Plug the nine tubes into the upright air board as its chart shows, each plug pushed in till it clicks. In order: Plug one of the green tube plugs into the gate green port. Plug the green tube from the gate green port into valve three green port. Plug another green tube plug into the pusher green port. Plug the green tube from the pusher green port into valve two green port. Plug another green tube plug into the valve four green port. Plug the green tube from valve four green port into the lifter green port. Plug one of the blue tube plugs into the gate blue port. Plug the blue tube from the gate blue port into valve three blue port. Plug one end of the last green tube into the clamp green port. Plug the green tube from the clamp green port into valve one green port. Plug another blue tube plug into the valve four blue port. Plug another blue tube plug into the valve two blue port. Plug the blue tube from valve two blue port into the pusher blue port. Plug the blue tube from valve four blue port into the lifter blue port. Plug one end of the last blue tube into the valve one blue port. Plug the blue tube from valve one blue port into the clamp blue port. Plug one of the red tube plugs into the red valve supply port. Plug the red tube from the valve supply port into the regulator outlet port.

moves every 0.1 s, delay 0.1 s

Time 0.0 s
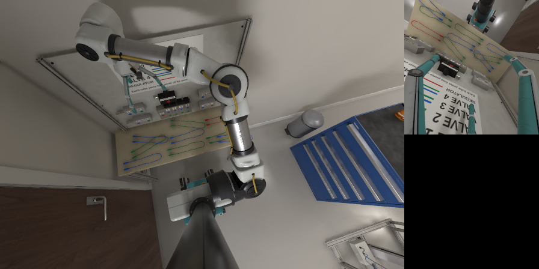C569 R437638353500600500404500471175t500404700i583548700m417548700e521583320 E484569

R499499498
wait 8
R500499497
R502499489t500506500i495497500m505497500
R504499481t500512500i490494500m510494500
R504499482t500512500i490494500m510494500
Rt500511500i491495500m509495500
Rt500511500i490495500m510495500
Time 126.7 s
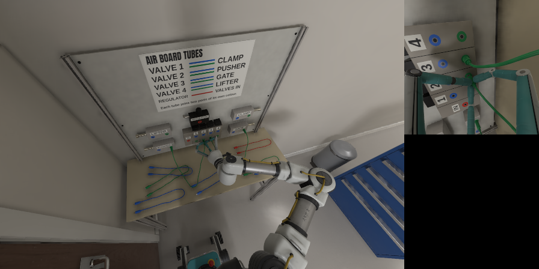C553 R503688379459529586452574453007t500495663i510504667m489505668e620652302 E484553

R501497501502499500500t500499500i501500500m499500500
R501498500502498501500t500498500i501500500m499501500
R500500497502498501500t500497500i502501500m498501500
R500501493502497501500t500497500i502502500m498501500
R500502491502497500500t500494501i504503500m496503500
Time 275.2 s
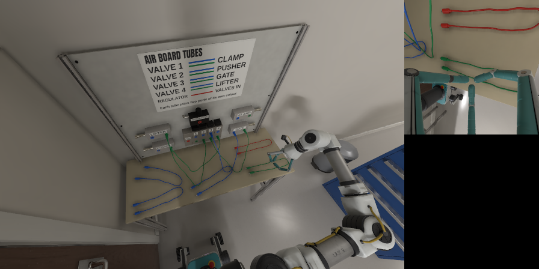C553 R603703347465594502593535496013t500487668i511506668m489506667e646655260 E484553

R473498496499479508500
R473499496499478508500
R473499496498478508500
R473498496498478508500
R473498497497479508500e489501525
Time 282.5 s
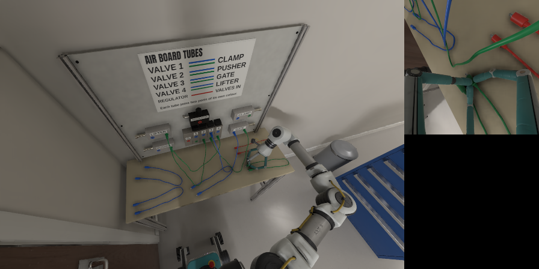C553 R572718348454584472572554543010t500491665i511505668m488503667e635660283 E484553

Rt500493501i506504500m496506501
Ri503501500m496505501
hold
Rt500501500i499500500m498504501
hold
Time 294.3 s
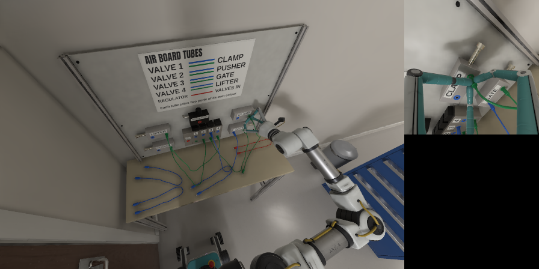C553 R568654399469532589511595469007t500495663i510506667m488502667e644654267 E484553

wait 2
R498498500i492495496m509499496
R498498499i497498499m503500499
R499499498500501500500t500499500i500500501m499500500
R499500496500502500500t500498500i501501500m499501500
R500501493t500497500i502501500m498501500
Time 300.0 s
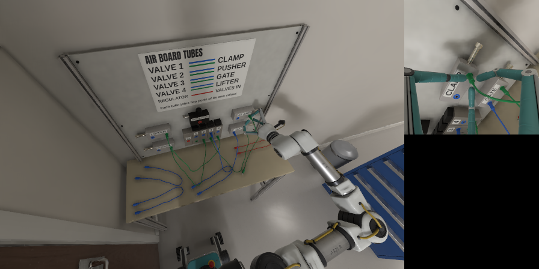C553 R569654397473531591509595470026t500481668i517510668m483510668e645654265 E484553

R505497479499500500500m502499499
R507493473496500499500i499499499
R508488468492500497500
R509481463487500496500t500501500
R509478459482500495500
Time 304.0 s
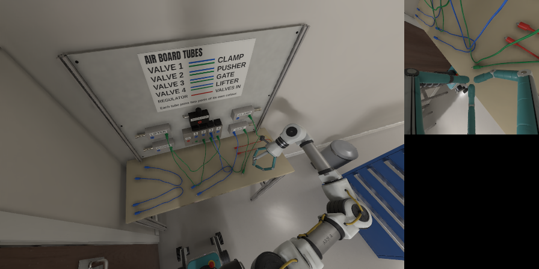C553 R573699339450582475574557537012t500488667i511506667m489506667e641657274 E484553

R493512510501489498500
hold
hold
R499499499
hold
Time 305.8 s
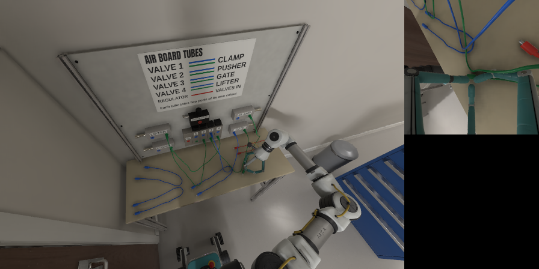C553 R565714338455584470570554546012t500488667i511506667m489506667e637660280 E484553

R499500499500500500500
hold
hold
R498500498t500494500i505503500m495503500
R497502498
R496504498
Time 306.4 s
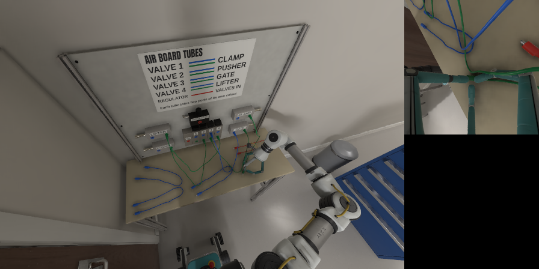C553 R564715338454584470570554546018t500485667i513507667m487507667e637660280 E484553

R495506498
R494507497
R494507497
R496505497
hold
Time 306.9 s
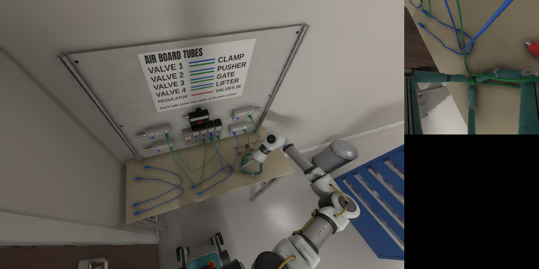C553 R563718338455584470570554546023t500482667i515509667m485509667e637661280 E484553

Ri500500501
Rm499501501
Ri501501501
hold
Rt500505500i496499501m504499501
hold
R499501499t500505500i496498501m504499501
Rt500505500i496498500m504498500
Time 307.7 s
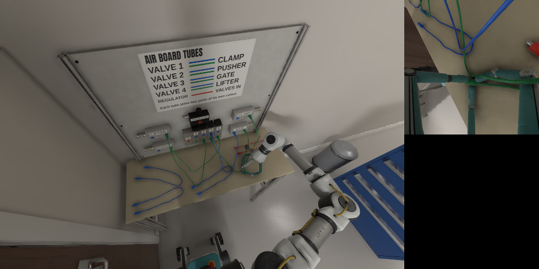C553 R562718338455584470570554547016t500486667i513507667m487507667e637661280 E484553

Rt500505500i496498500m504498500
Rt500501500i500501500m500501500
Rt500502498i497499498m504499498
Rt500505496i493497495m508497495
Rt500504497i495498497m506498497
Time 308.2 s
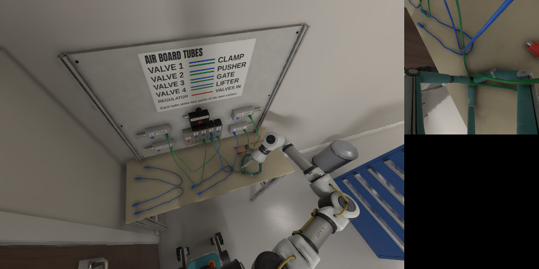C553 R562718338455584470570554546012t500489667i511506667m488506667e637661280 E484553

hold
Rt500503499i494498497m507497496
Ri493497497m508497496
Rt500504499i492497496m509496495
hold
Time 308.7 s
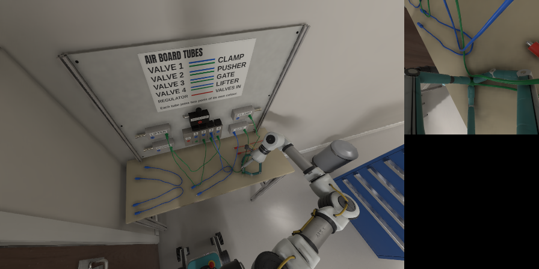C553 R562719338455584470570554546011t500490666i510505667m488506667e637661280 E484553

Rt500505498i491496495m511496494
hold
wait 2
R505499496500501500500
R511498494500502500500
R519497492500504500500
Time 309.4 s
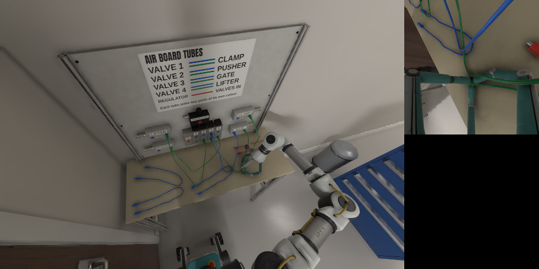C553 R563718338455584470570554546011t500490666i510505667m488506667e637661280 E484553

R524497491500505500500
R526498490500506500500i491497495m512495494
R526498490500506500500
R524499491500505500500
R520500492500504500500
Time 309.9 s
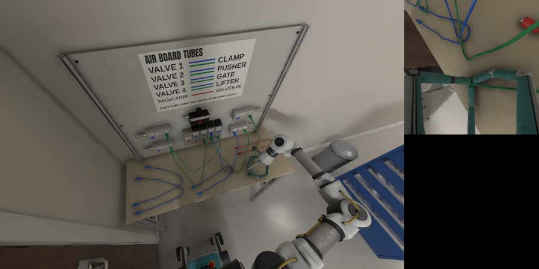C553 R572718335453584473573554541009t500491665i510504667m488506667e642659272 E484553

R513501495t500505498i491496495m510495494
hold
hold
hold
hold
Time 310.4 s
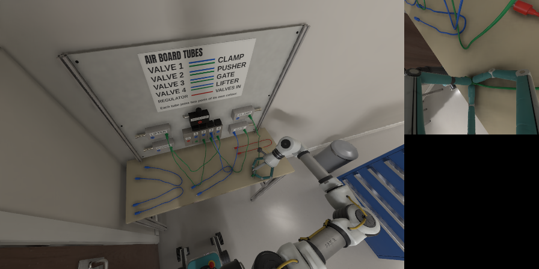C553 R577718334452584475574554539007t500493664i510504667m490506667e644658267 E484553

hold
hold
Rt500502500m508496495
Rt500501500i496499498m503498498
Rt500499500i500501500m500501500
Rt500498500i501501500m499501500
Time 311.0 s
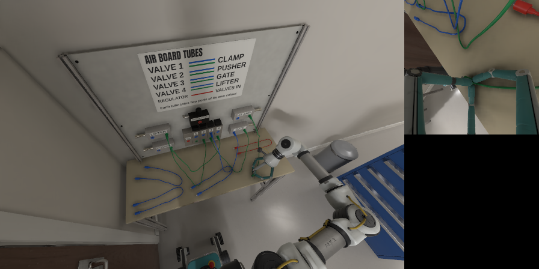C553 R577718334452584475575554539006t500495662i510503667m490505667e644658267 E484553

Rt500497500i502501500m498501500
Rt500497501i503502500m497502500
Rt500495501i505503500m495503500
Rt500493503i504504500m494504501
Rt500493503m494504501
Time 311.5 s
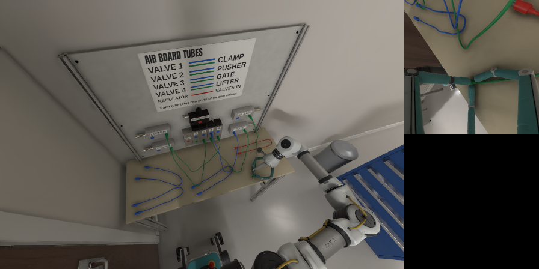C553 R577718334452584475575554539015t500490663i514506667m486507667e644658267 E484553

Rt500494503
Ri501502500m497503501
Rt500498501
hold
R500499499i500502501
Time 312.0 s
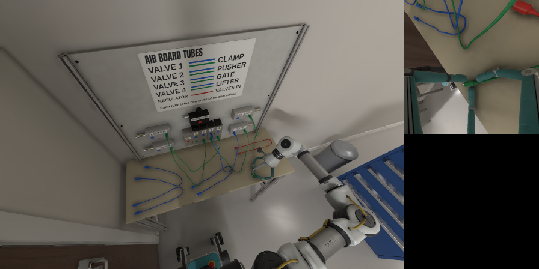C553 R577718334452584475575554539024t500482667i516509667m483509667e644658268 E484553

Rm499503502
R499498499500495500500
R498498498500489500500
R498499498500483500500
R497499498500481500500m500501501
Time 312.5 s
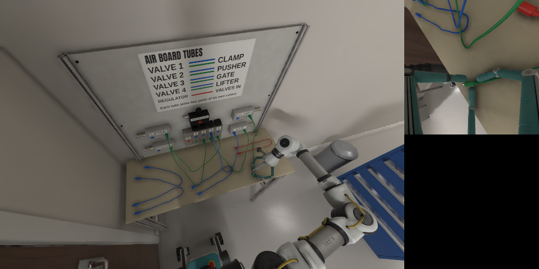C553 R577718333454584472572554544025t500482667i516510668m482510668e643658269 E484553

R497499498500480500500m501501501
R497499498500480500500
R497500498500483500500i500499500
R498502498500487500500m501501501
R498502498500492500500
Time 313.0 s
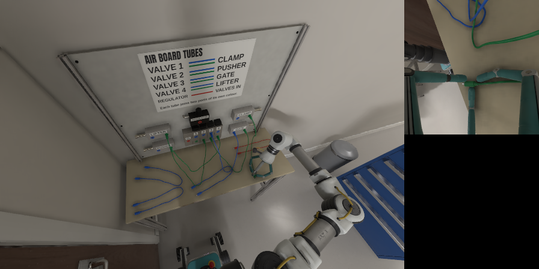C553 R577718332463584461558554561025t500482667i516510668m483510668e639661277 E484553

hold
Rm501502501
R499501499
hold
Rm501503501
R499500499500498501500i501501501
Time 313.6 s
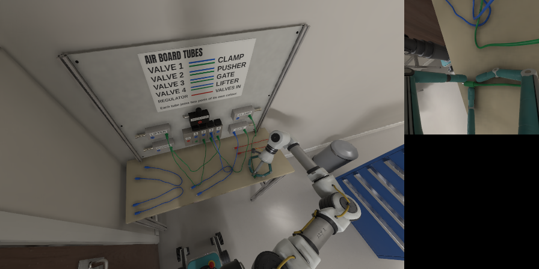C553 R577718332465584459555554564023t500482667i515509667m483508667e638661279 E484553

R500499499500494501500
R500498498500490500500m501504501
R501498498500485500500
R501498497500482500500i501501501e490501515
R501499498500481500500
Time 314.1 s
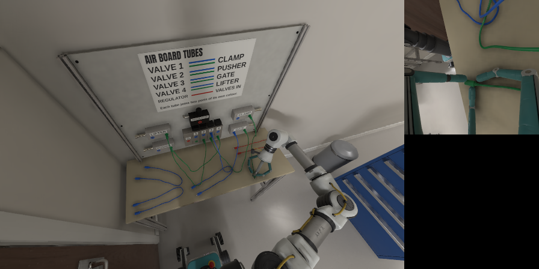C553 R578718331470584455546554570023t500482667i516509668m485510667e636662281 E484553

R501499498500482500500m499502502
R501501497500484500500i500500499m498501501
R501502498500488500500
Ri500499499
hold
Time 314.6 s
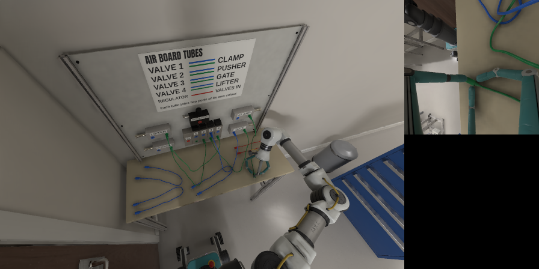C553 R579719331481584450529554579023t500482667i516509667m485509667e633662287 E484553

R500501498500499500500i500500501m497503502
hold
Rm497504503
Rt500501500i499500501m499502502
R500500498t500504501i496498501m503499502
Rm503498501
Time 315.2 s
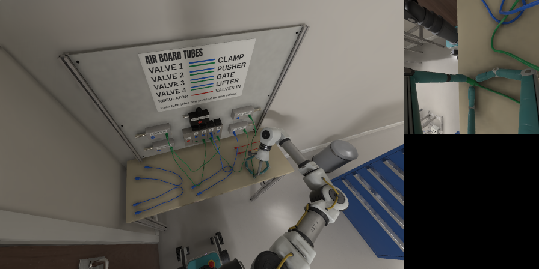C553 R580719331482584449528554580022t500483667i515508667m485508667e632662287 E484553

R499499497t500505500i496498500m504498501
R499499497t500505499i495498500m504498500
Rt500501500i499500500m504498500
Rt500502499i497499499m503499499
Rt500503498i495498496m505497496
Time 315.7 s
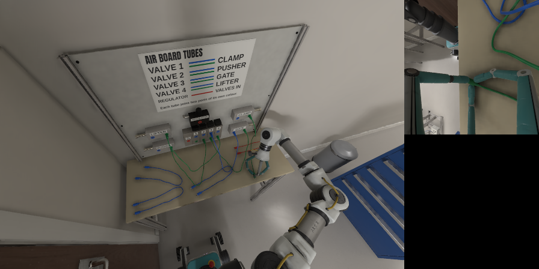C553 R580719331482584449528554579013t500488668i511506668m489506668e632662287 E484553

hold
Rt500503498i494498496m506497496
Rt500503499i493498497m507497496
Rt500503499i492498496m508497496
hold
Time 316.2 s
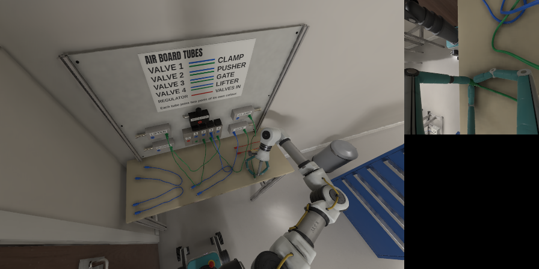C553 R579719331482584449528554579011t500490665i511505667m489506667e632662287 E484553

Rt500503499i491497495m509496494
Rt500503499i490497495m510496494
R499497499
R499492499
R499485499t500502500m511496493
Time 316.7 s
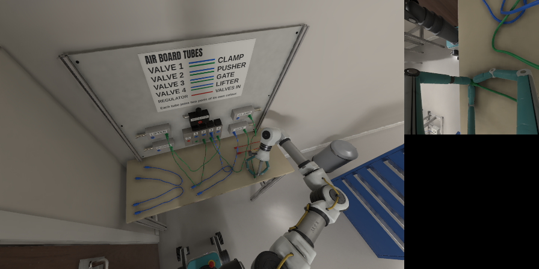C553 R579719331482584449528554579009t500491665i511504667m489505667e632662287 E484553

R499478498i489499494e500492501
R499472498500502501500e501487500
R499468497500506502500t500500501i490500495m510497494
R498466496501511504500t500498502i491501496m509498495
R498467494502516506500
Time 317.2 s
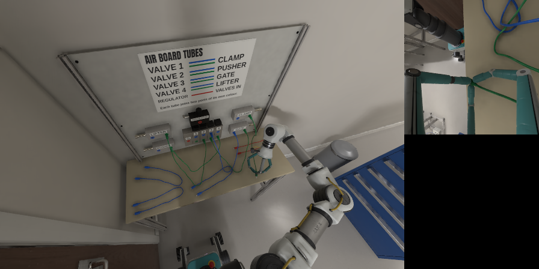C553 R579709330479584450530554578009t500491665i510504666m489505667e633659286 E484553

R497467493503520507500
R497467493503522508500t500502498i494499497m506497497
R496467492503523508500
R496468492504523508500
R496468491504523508500m507498497
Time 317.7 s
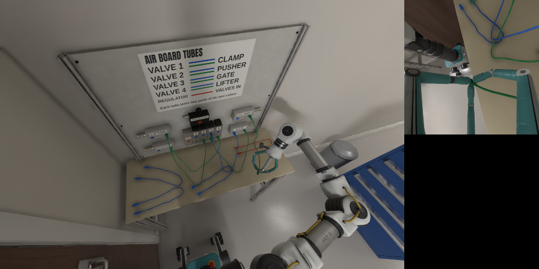C553 R577696328458583463546555570009t500491665i511503666m488505667e640656276 E484553

R495467491505523508500
R492466491505522507500i493499497
R487463492506522507500
R482460493506523506500i492499496m508497496
R476456493506523506500
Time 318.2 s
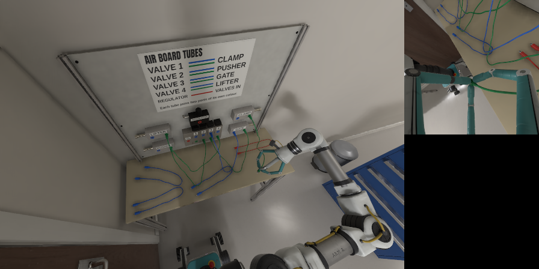C553 R572682327441580485561556556009t500491665i511503667m489505667e646654261 E484553

R472454493507523506500i492498496m509497496
R469453494507522506500
R468453494508523506500i493499496m508498496
R467455494508523505500t500500501m507498496e502501492
R464461495508523505500
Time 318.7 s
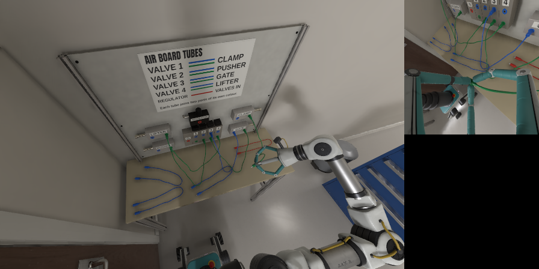C553 R561664327435575514573556540009t500491665i511503666m489505667e649653252 E484553

R459471496508522504500
R453482497508522504500
R448491498508522503500
R445496499509523502500i492500496
R444498499509523502500
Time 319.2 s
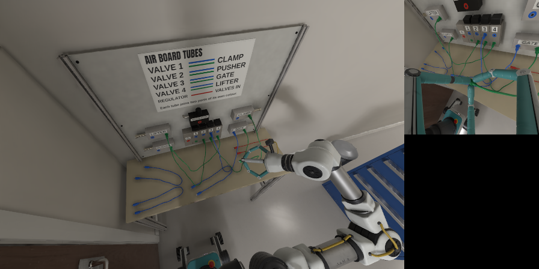C553 R543655329441569542580556521009t500491666i511503666m489505667e648653256 E484553

R445500500509523502500
R447502502509523501500
R452507505509523501500t500501499m509498495
R457514509509523500500t500502499i491499495m510497495e452478569
R462519512509523500500t500503498i490498494m511497494e447479565
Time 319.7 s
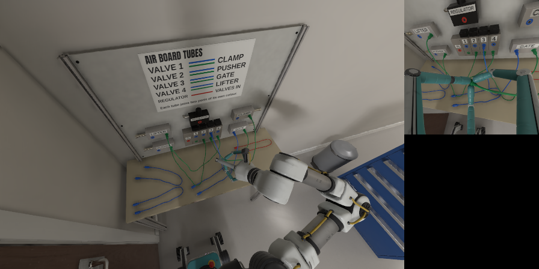C553 R524656332458562567583555501009t500491665i511504666m489505667e636647281 E484553

R466524514510523499500t500502499e439479562
R468526516510523498500i489498494
R468527516509523498500e421482555
R469528517509523498500e419478546
R472529519509523497500t500501500e420475536
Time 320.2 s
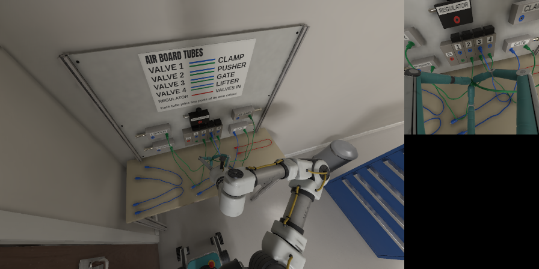C553 R512666339483553583582555482009t500492665i511503666m489505667e609638308 E484553

R476528522509524496500e424473528
R480528525508523495500e427469517
R483528528508523495500e430467510
R486527530507522495500
R488525532507519496500i489499494e442478502
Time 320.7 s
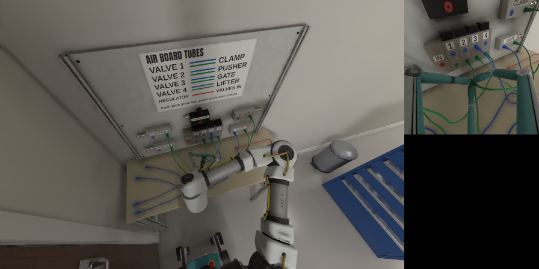C553 R505678350515543589575554462009t500492665i511503666m489505667e577626319 E484553

R488522533505514497500e452479497
R489516535503509498500e463477493
R489511536e473478491
R491508532500502499500t500501500e482482492
R493505522e491489495
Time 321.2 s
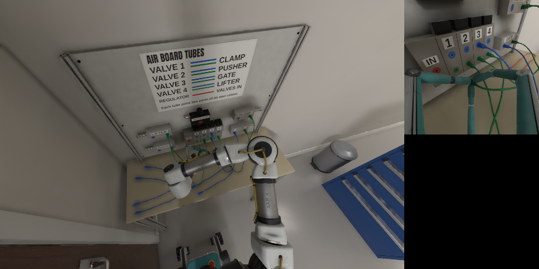C553 R502686365531537588570553453009t500492665i511504666m489505667e557617318 E484553

Re496496498
Rt500500501m510497494
Rt500498501i491500495m509498495
Rt500498501
hold
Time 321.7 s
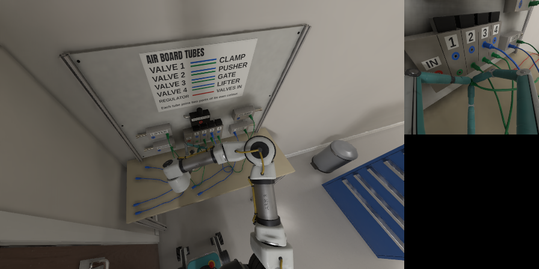C553 R501687369532537587570553452009t500491666i511503666m489505667e554614316 E484553

R498499501502502501500m508498496e491497498
R496499505505505502500t500503497i494499497m506498497e481494496
R494499508507507503500e476497497
R493499510508508503500t500502498
R495499509506506502500i493499497
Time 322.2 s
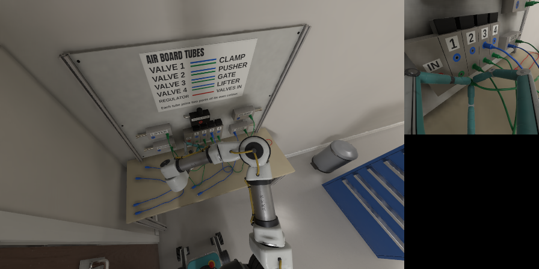C553 R500686371535533587566557452009t500492664i511503666m489505666e549612315 E484553

R496499507504504501500t500500501m507498497
R497498506
R498498504501500500500
R498499503504496499500
R498499503508491499500m507497496
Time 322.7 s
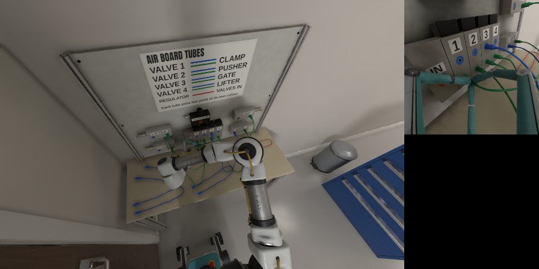C553 R499686374539529587563560452009t500492665i511504666m489505667e544614315 E484553

R498499502508491499500t500501500i491498496m508496496
Rt500502499i490497495m509496495
hold
R498499501501499500500m509495495
hold
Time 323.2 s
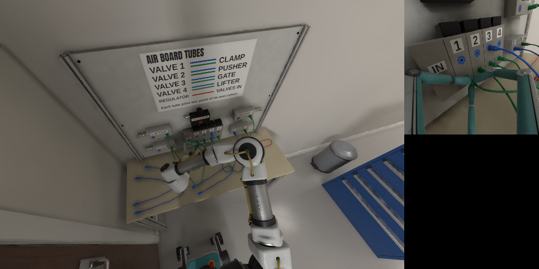C553 R498686375531522592568563462008t500492664i511504666m490506666e545613315 E484553

Rt500501500
R499499501502498500500
R499499501505494500500
R499499502508491499500
R498498502510488499500
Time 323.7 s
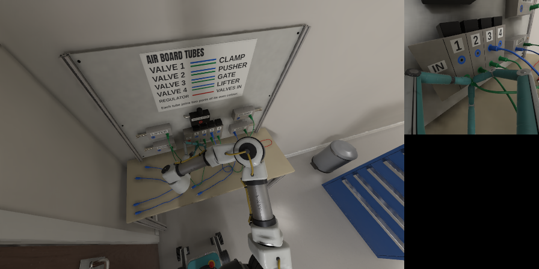C553 R498686375528520594569564466008t500492665i511504666m489505666e545613315 E484553

R498498502512487499500
R498498502512487499500i489498495m509496496
R498499502511488499500
hold
hold
